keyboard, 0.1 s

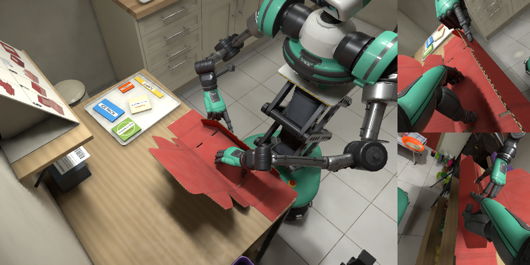R 56 917 758, -1 100 1, 37 1 -93, 0, tips 30 83 88, 29 141 100, 5 40 64, -10 37 57, -19 30 64. L 104 945 550, -5 100 1, 69 4 -72, 82, tips 14 1 125, 21 -96 125, 2 -97 125, -13 -97 121, -28 -97 106. Base. Camera 1785, -2 80 60, 100 3 0

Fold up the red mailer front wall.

R> a5 f6 s4 index -1 1 -2 ring 1 1 1 little -1 0 -1 L> x4
